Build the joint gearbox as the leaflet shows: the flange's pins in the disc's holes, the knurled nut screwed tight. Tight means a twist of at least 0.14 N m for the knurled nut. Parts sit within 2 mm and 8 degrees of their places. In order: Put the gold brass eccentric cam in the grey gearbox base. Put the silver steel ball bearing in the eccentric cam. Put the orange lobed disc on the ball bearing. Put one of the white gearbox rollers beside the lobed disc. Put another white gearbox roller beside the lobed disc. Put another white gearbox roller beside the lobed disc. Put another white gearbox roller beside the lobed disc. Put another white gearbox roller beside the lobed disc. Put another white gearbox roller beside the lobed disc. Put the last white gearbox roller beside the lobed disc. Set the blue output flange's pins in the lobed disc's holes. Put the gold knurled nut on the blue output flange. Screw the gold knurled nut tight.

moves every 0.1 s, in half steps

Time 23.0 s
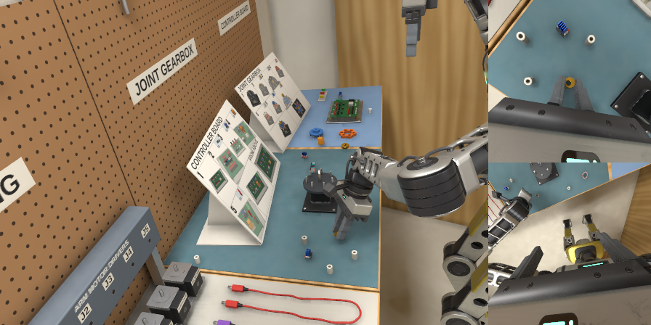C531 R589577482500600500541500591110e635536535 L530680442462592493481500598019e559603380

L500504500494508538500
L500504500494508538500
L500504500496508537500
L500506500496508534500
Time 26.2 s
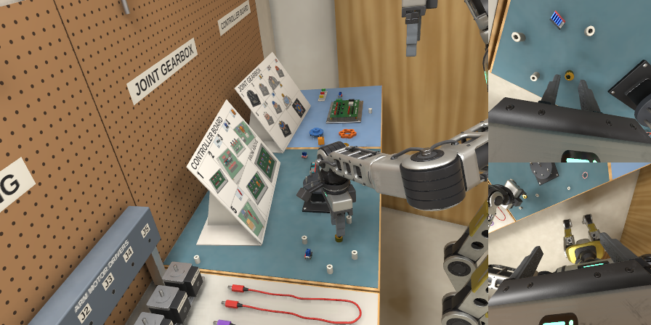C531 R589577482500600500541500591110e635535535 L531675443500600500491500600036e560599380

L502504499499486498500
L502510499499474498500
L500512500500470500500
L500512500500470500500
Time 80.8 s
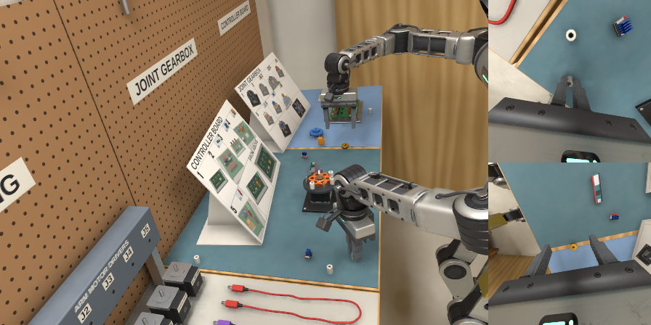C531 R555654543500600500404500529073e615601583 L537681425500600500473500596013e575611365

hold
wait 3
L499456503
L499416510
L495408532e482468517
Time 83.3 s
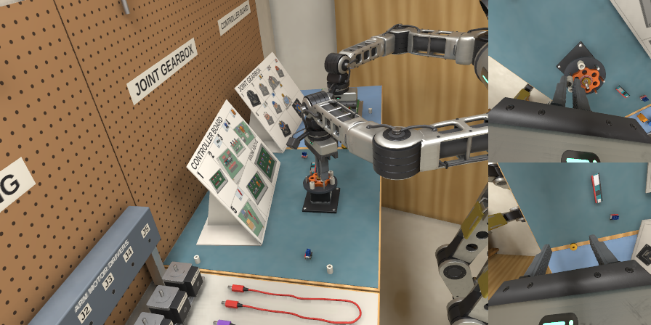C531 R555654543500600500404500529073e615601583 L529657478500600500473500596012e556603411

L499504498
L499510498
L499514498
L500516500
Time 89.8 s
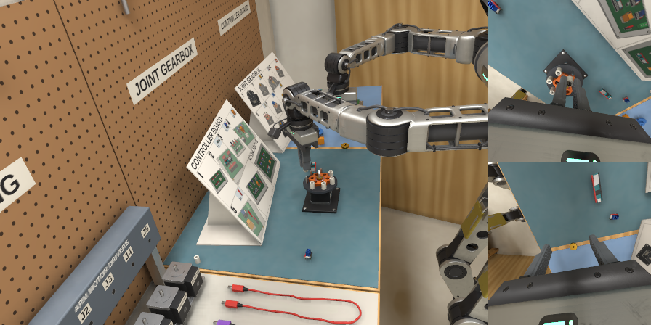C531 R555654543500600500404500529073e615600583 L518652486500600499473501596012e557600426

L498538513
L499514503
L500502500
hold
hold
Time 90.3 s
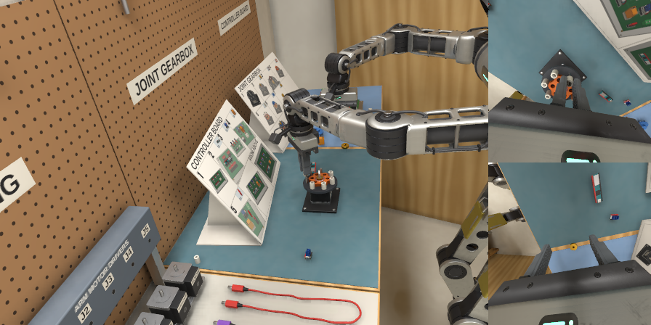C531 R555654543500600500404500529073e615600583 L518657488500600500473500596012e557602427

hold
hold
L500504500
L500508500
L500512500
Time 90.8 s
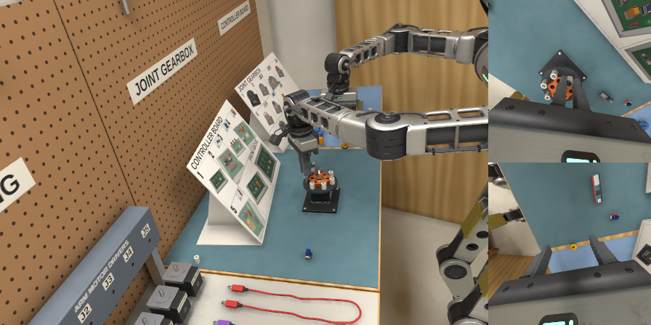C531 R555654543500600500404500529073e615600583 L518658488500600500473500596012e557603427

L500516500
L500524500
L499532498
L499522498
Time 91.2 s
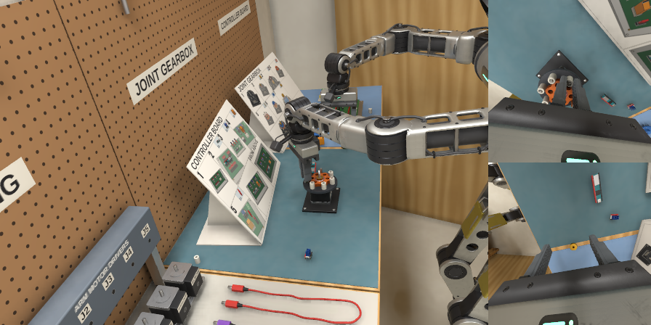C531 R555654543500600500404500529073e615600583 L518663488500600500473500596012e557605427

L499508498
hold
hold
L499500498500500500511
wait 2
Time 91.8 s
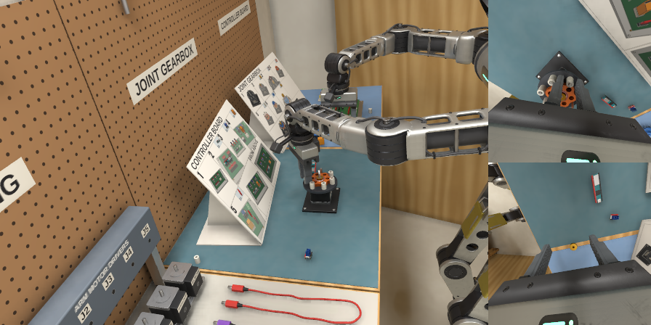C531 R555654543500600500404500529073e615600583 L518664487500600500473500596023e557606427

hold
L501500502
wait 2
R500452500 L502460495
R500412500 L505422484
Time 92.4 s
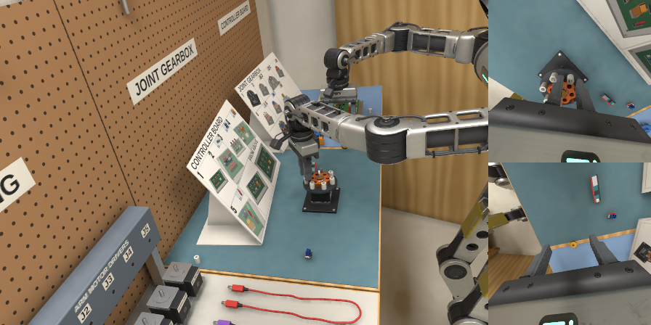C531 R555650543500600500404500529073e615599583 L518661487500600500473500596023e557605427

R502432499 L514424455
R502478499 L523452427e494472416
L525470410
L527476406
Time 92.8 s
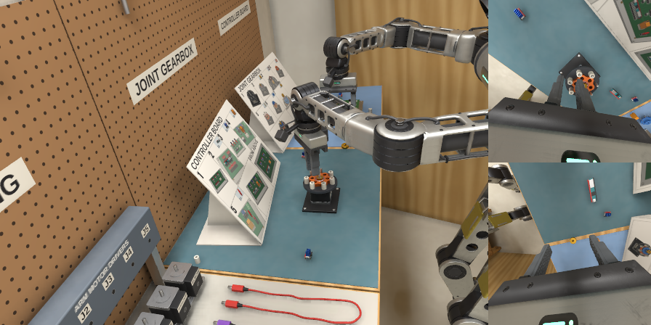C531 R555642543500600500404500529073e614596583 L523647471499600500473500596023e556598410

L529478405
L529478405
L527478406
L527480413
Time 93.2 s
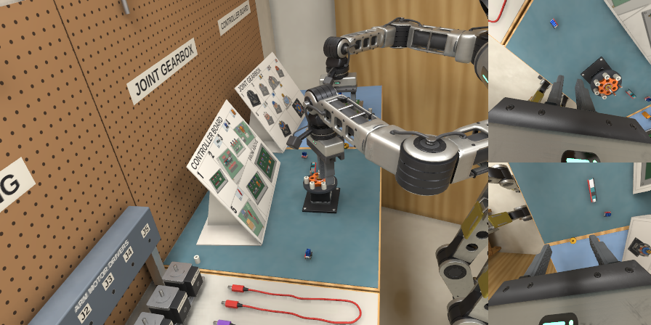C531 R555641543500600500404500529073e614596583 L528643453499600500473500596023e561597389

L518488446
L505496481
hold
hold
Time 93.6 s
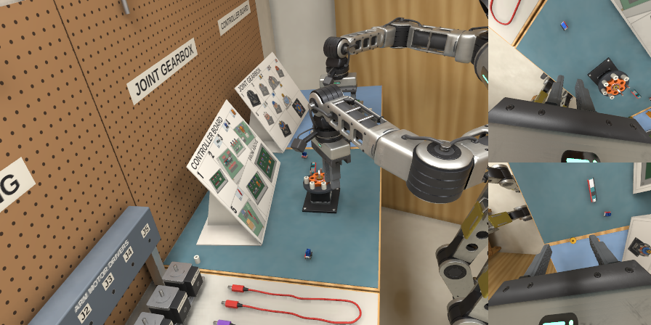C531 R555642543500600500404500529073e614596583 L530641446500600500473500596023e563597383

B500500501
B500500511
B500500525
B500500535
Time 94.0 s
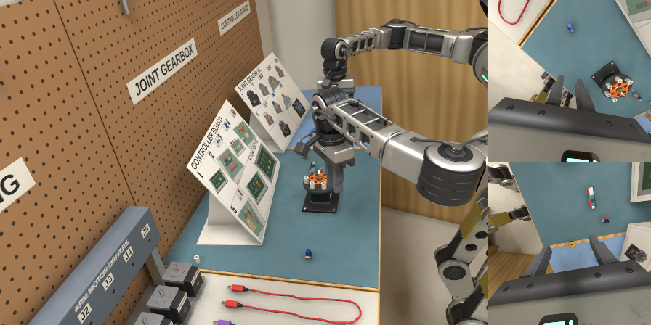C531 R551642538500600500403500525073e610596581 L531641440500600500468500595023e566597380

L501500497 B500500531
B501500515
B508500502
B520500498
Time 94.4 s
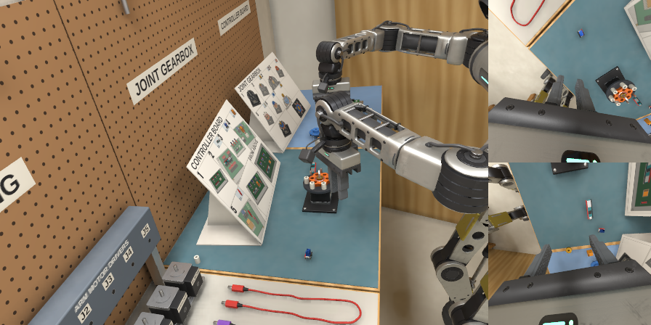C531 R547641534500600500402500520073e603596579 L531641435500600500464500593023e570597375

B534500500
L494504501 B546500500
B555500500
B560500500
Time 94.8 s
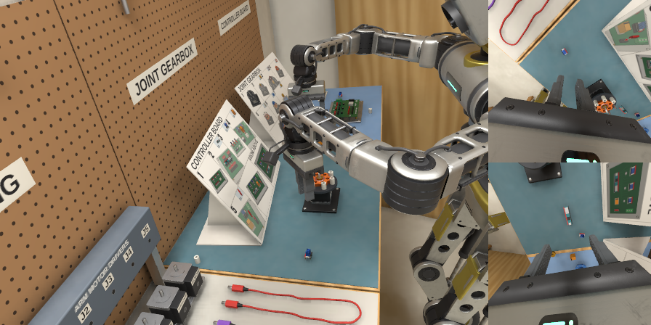C531 R526641537500600500402500521073e585596582 L510641439500600500464500593023e551597378

B560500501
B556500501
B548500500
B537500500
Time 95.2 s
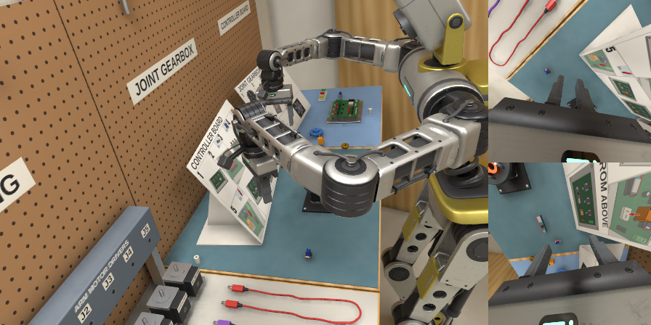C531 R504642541500600500402500520073e560596585 L488642442500600500464500593023e527597382

B524500500
B510500499
B501500492
B499500477
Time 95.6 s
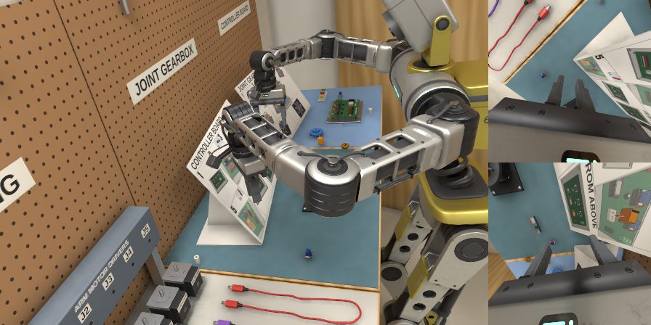C531 R499642542500600500402500521073e555596587 L482642444500600500465500594023e520597384

B500500460
R500502504 L498500504 B500500446
R502500503 L499500503 B500500438
B500500434
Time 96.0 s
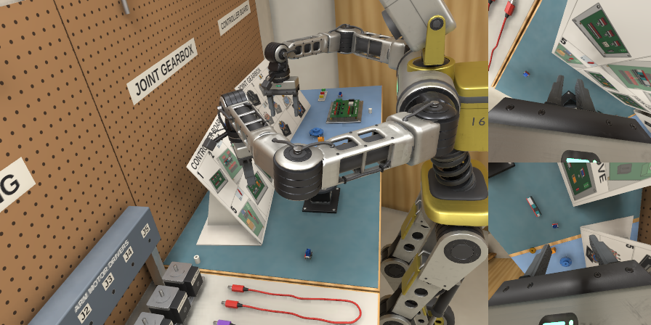C531 R513641560500600500408500538073e573596593 L479641466500600500482500598023e508597398

L500500500 B501500436
B501500443
B500500455
B500500471
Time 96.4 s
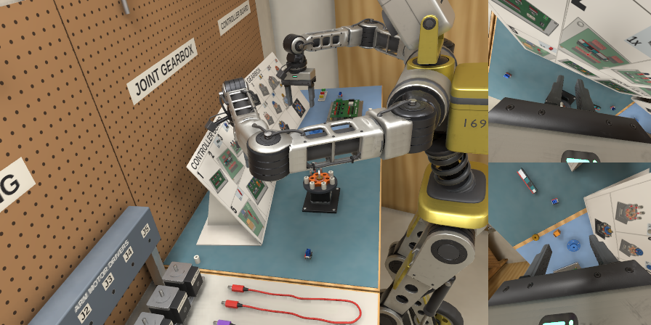C531 R528641574500600500415500552073e594596598 L480641487500600500498500600023e496597416

R499500498 L501500497 B500500488
R496500498 L498500497
hold
hold
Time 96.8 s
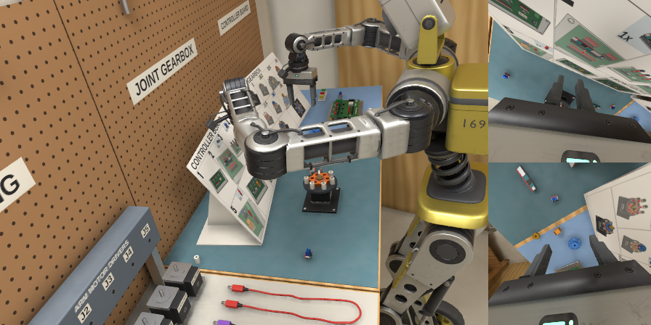C531 R529641575500600500415500553073e596596598 L479641488500600500499500600023e495597418

hold
hold
hold
L491504464500486500500
L482510428500470500500
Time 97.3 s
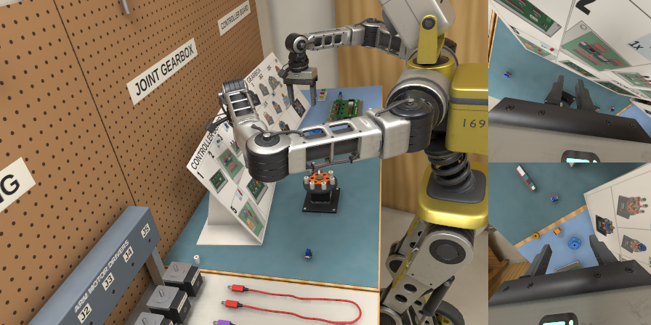C531 R529642575500600500415500553073e596596598 L478642483500600500491500600023e495598416

L477512412500464500500
L478510413500464500500
L478510416500466500500
L478510416500466500500
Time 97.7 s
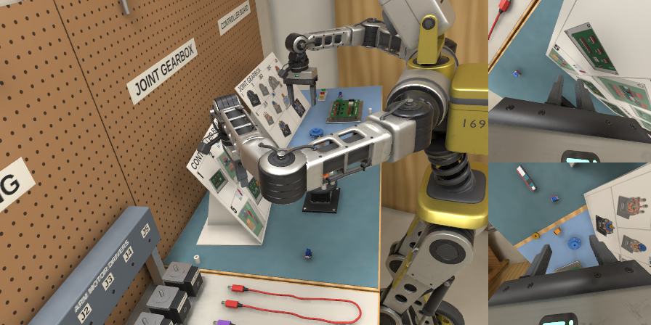C531 R529641575500600500415500553073e596596598 L473644464500600500465500594023e501600400

L478512413500464500500
L479512415499464498500
L477510419499466498500
L474510423500466500500
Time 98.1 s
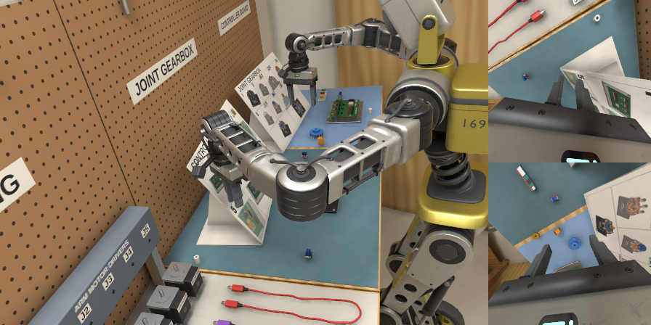C531 R529641575500600500415500553073e596596598 L469647446500600500442500581023e508601388

L474514430498466501500e524496466
L468516440498466501500
L453520451500464500500
L438528459500464500500
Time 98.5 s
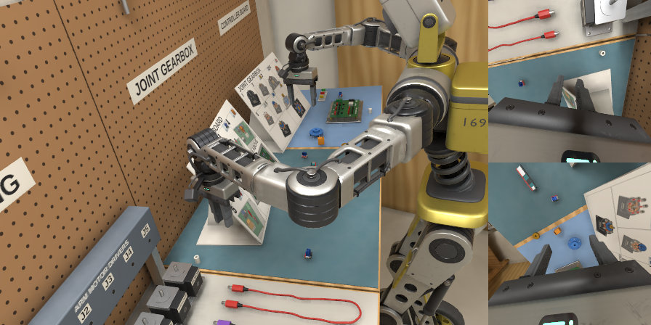C531 R529641575500600500415500553073e596595598 L460651433500600500422500563023e512601383

L429534480500466500500
L426536503500466500500
L428536523498466501500
L430538535498466501500
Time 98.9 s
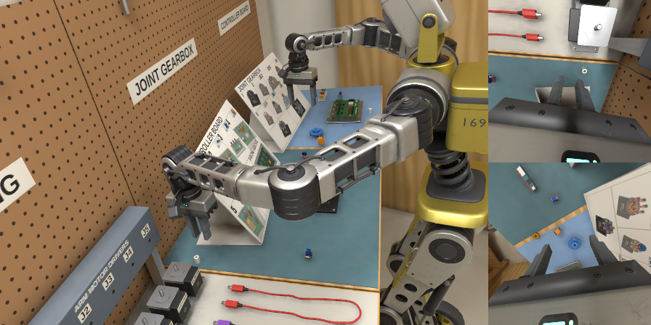C531 R529641575500600500415500553073e596595598 L444659434501600500408501540023e505604392

L438542540499468503500e461508573
L450550538501472502500
L468558525501484502500
L488566511
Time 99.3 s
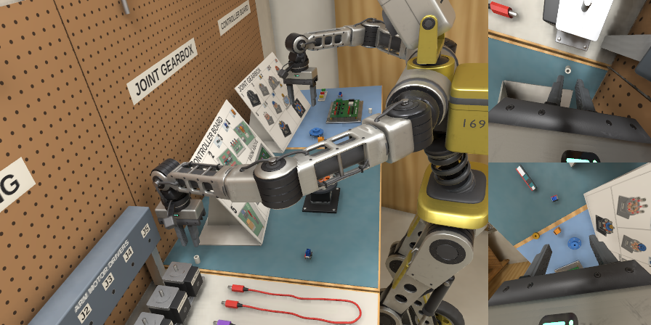C531 R529641575500600500415500553073e596596598 L435668440501600500403500525023e498607406

L499544503
L501514502
hold
hold
hold
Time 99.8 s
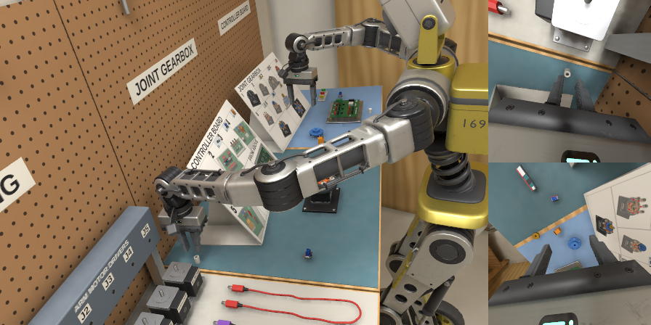C531 R529641575500600500415500553073e596596598 L435674440500600500403500525023e498609407

L504524495
L508544491500498500500
L508538493
L502516499
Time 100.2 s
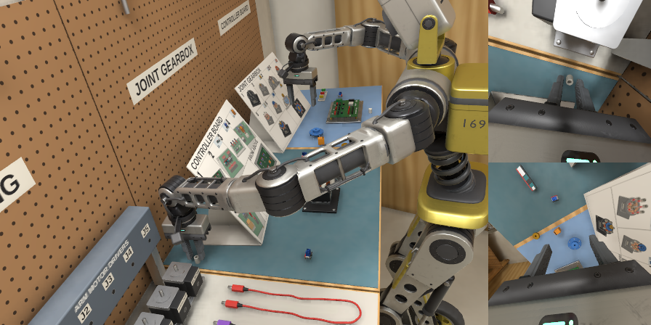C531 R529641575500600500415500553073e596596598 L436680439500600500403500524023e499612406

L500504500
hold
L500500500500500500476
L500500500
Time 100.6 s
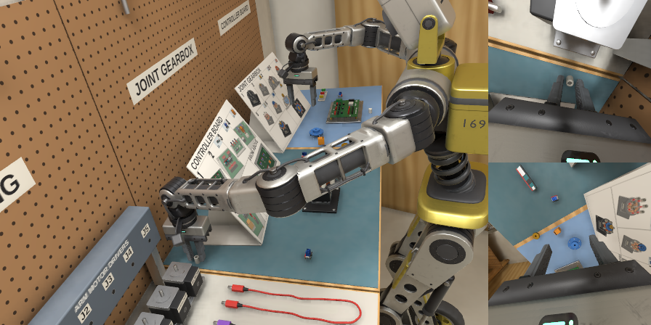C531 R529641575500600500415500553073e596596598 L436681439500600500403500524022e499612406

hold
hold
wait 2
L503454498
L509410495
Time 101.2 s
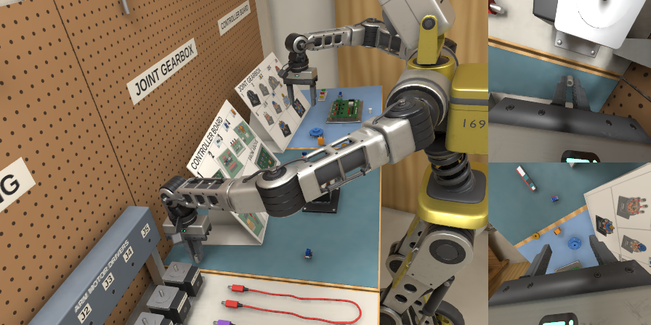C531 R528642575500600500415500553073e596596598 L437678439500600500403500524012e499611405

L530400483
L553418472
L573436463499500498500e542470421
L587450467
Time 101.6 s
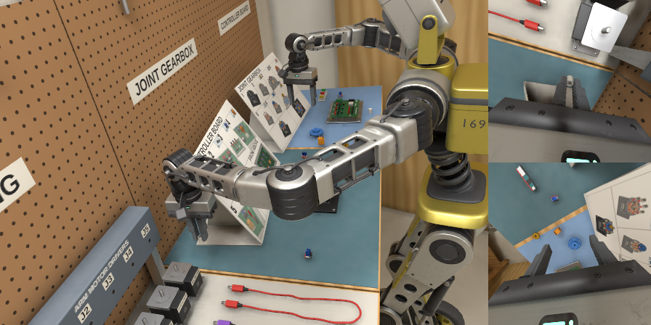C531 R529641575500600500415500553073e596596598 L447659434499600500403499524012e506604391

L591454490
L590454516
L586466543
L582480564
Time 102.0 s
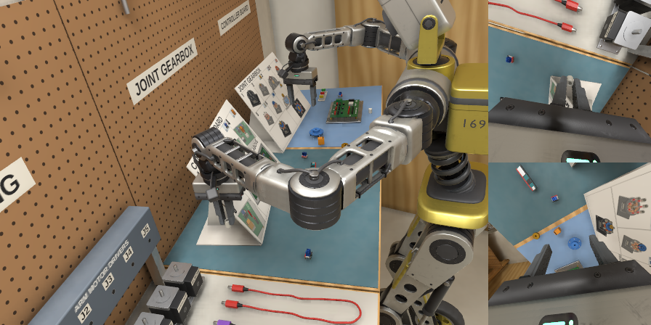C531 R529641575500600500415500553073e596596598 L464650434499600500403499524012e513601381

L580492576
L578500580
L576502581e474496531
L575502579e471496537
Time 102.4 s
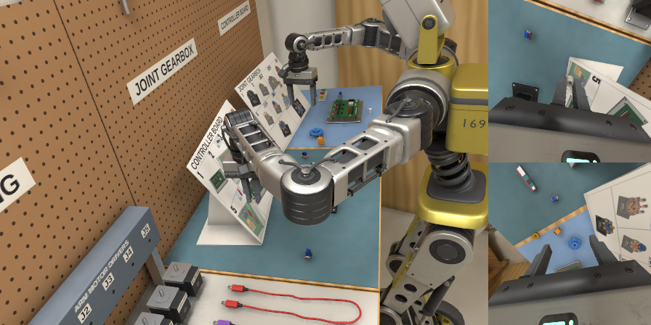C531 R529641575500600500415500553073e596595598 L483649453500600499403500524012e509601386

L575502579e466498549
L575502579e464500557
L575500579e462500567
L575500579e465500575
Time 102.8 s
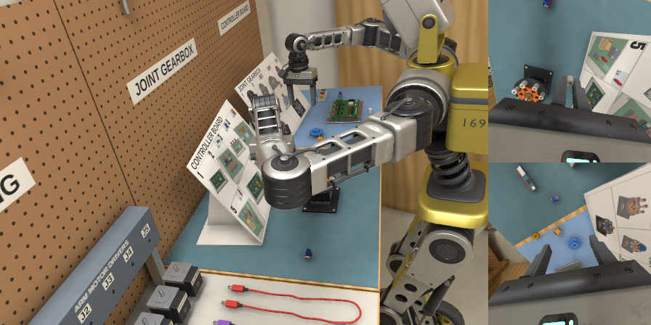C531 R529641575500600500415500553073e596595598 L497649468500600499403500524012e501601399

L575502579e467498583
Re500500500 L575502579502500499500e473496589
L572500579e477498598
L569504573e485502598
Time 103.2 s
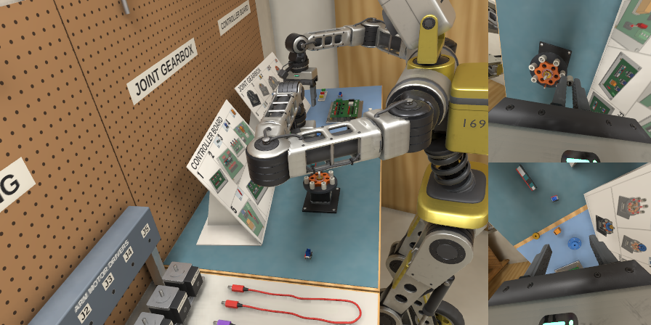C531 R529641575500600500415500553073e596595598 L515649487500600500403500524012e495600419

L548526551e491508565
L524546526
L508536507
hold
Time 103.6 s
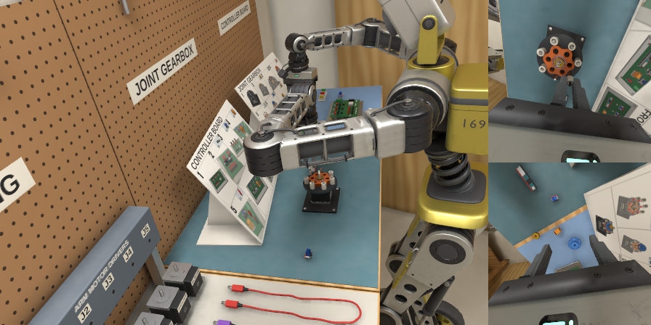C531 R529641575500600500415500553073e596596598 L522656495500600500403500524012e494603429

L500500500
hold
L498500501
hold
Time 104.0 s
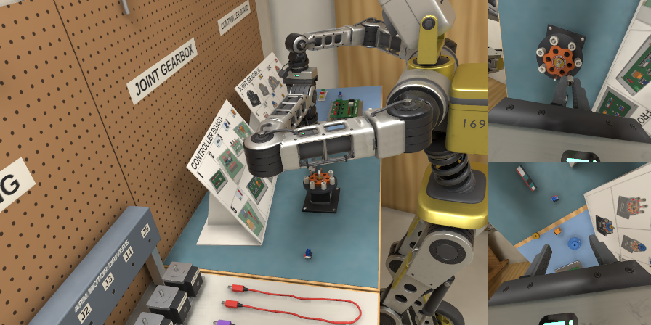C531 R529641575500600500415500553073e596596598 L522656495500600500403500524012e494603429

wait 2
L498506501
L498514504
L499518503
L500518500
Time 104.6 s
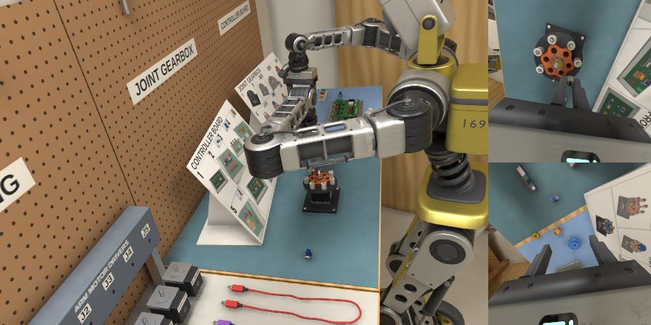C531 R529641575500600500415500553073e596596598 L522658495500600500403500524012e494604429

L500524500
L500532500
L500522500
hold
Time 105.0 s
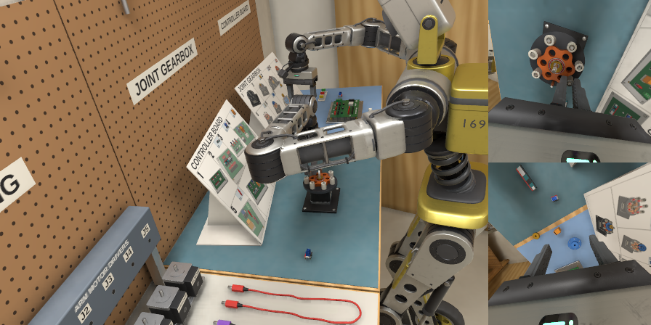C531 R529641575500600500415500553073e596596598 L522664495500600500403500524012e494607429

hold
L500500500500500500511
hold
hold
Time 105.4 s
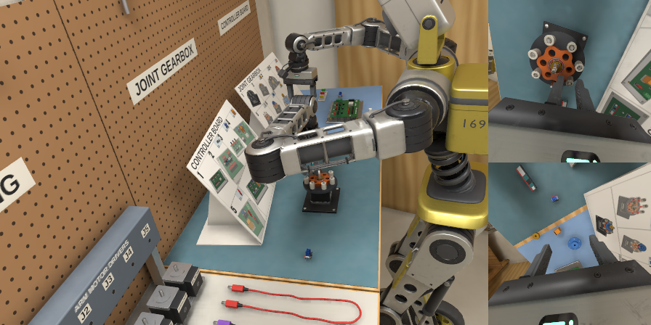C531 R529641575500600500415500553073e596596598 L522664495500600500403500524023e494607429

hold
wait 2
R534510524500496500460 L487464494
R572522549500492500460 L472432486
R586526559500490500460 L449448471
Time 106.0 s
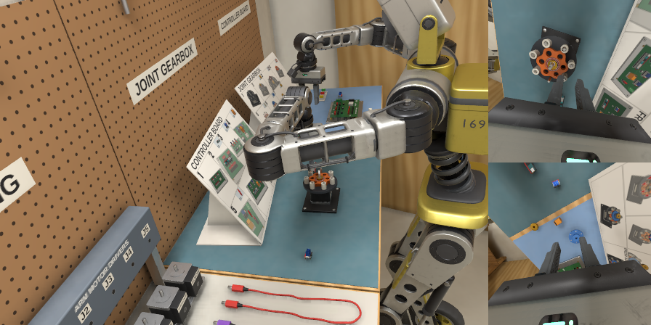C531 R536644580500600501414500551037e605597600 L519656494500600500403500524023e494604426

R585526557500488500487 L429482453
R582526555500488500500 L431500427
R583524556500490500500 L448502412
R584524558499490498500 L462500404
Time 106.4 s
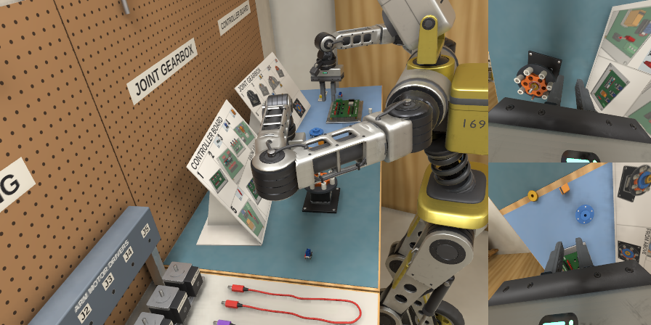C531 R554649593499600501410499543024e626600603 L505654479500600500403500524023e498603408

R583524556499490498500 L469500400
R583526556500490500500 L473500400
R584526558500490500500 L477500398
R584526558500490500500 L479500399
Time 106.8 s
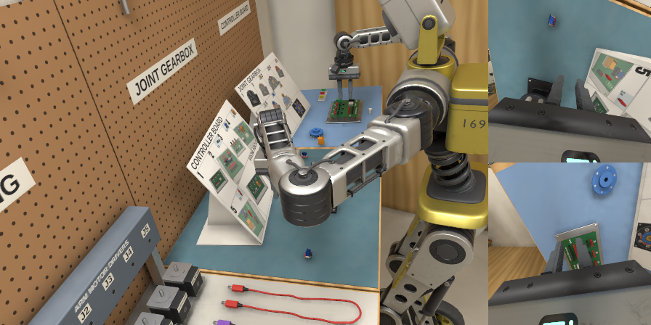C531 R575656607500600500406500535024e645602599 L499654455500600501403500524023e509603386

R583524556502490499500 L479500399
R583524556502490499500 L481500398
R583526556500490500500 L482500404
R580534556500490500500 L488500442
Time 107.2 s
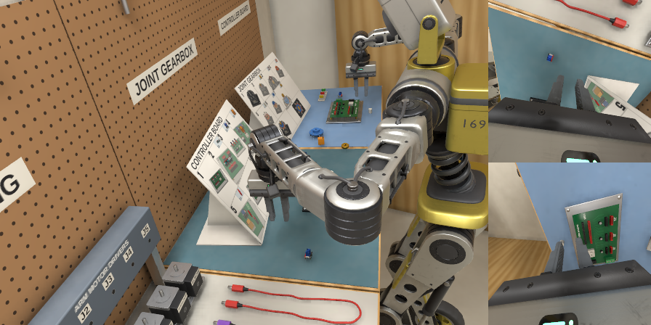C531 R591660618500600500404500529024e659601594 L495654436500600501403500524023e526601370

R572544549500492500500 L496500481
R544558533499494498500
R517564513
R501542502502500499500
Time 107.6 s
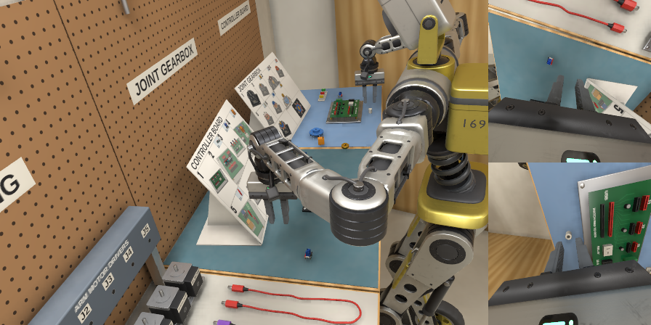C531 R601673625500600499403501524024e662600591 L495654433500600500403500524023e528601369

hold
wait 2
R500500500
hold
hold
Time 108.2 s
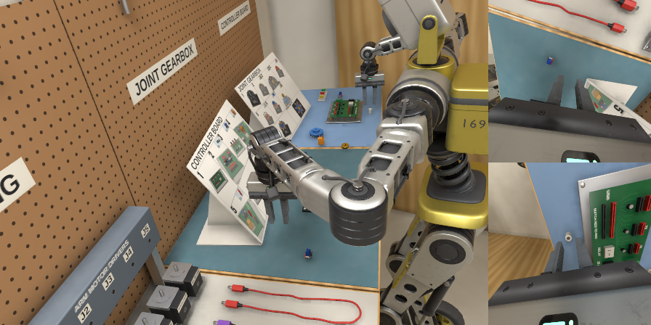C531 R601674625500600500403500524024e662601592 L495654433500600500403500524023e528601369

R501524497
R502546495
R500538496
R499516498
